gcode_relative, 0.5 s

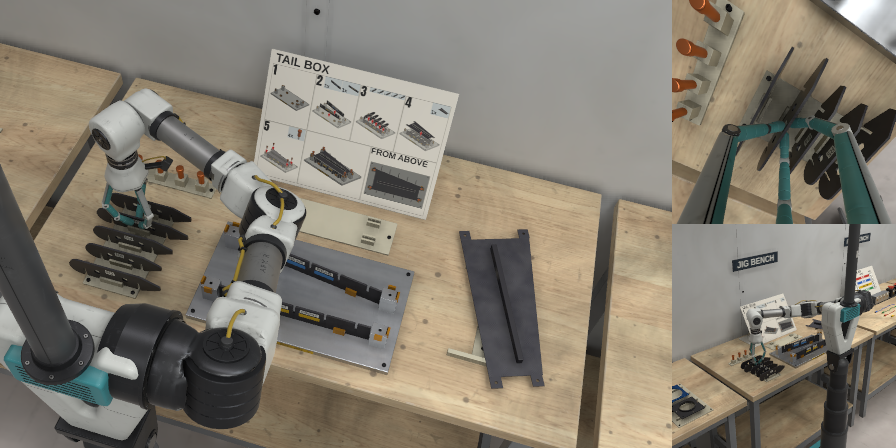R 490 190 47, 0 1 -100, -100 0 0, 9, tips 0 -4 199, 12 8 199, -11 8 200. Base. Camera -379 -410 1446, 57 11 -81, 27 -96 6

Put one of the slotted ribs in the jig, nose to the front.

G91 G1 X-0.7 Y-1.6 Z43.9 A0.0 B0.0 C0.0 S0.0
